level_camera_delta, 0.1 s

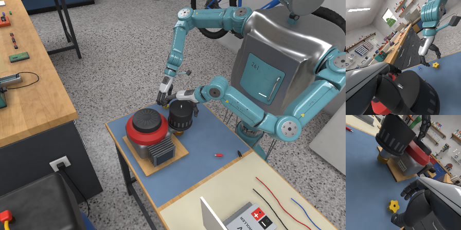R -7 795 865, 0 100 0, -52 0 -85, 52, tips 15 14 124, 21 80 126, 4 80 125. L 64 673 675, -13 99 6, 92 14 -35, 96, tips 15 21 118, 21 -115 119, 4 -116 120. Base. Camera 846, 3 72 69, 100 -4 0

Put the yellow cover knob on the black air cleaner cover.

R504515498500500500499t500500500i500500500m500500500 L507470494t500499500i500501500m500500500 B500500500
